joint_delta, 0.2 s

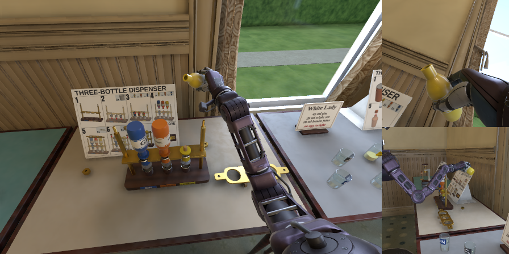R joints 27 27 3 109 16 -42 29, 623 -276 319, 84 15 -52, 54 -26 80, 44, tips 15 18 107, 20 74 108, 1 74 110, -8 33 55, -18 33 50. Torso joints 649. Base. Head -23 43. Camera 127 -35 616, 67 -28 -68, -39 -92 0

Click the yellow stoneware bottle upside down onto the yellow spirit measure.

R505546468567470501445485t502533491i500483500m500486499r500500500l500500501 B500500500
